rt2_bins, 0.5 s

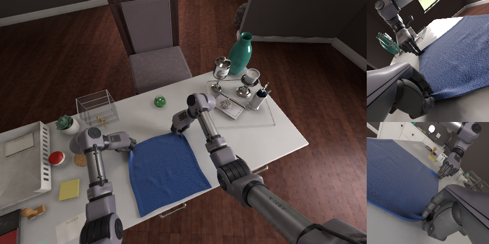R 557 -126 780, 2 8 -100, 1 100 8, 2, tips 16 41 122, 22 59 125, 5 57 124, -12 43 56, -28 40 51. L 553 138 780, 3 -8 -100, -9 99 -8, 1, tips 17 -42 122, 22 -59 125, 5 -57 124, -12 -43 56, -28 -40 51. Base. Head -20 62. Camera 221 -22 1544, 44 -16 -88, -34 -94 0

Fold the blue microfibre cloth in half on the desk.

0 88 122 176 147 77 104 255 128 130 128 127 126 128 128 126 128 128 128 128 128 128 128 87 131 176 112 76 151 255 128 127 128 127 129 128 128 130 128 128 128 128 128 128 128 128 128 128 128 128
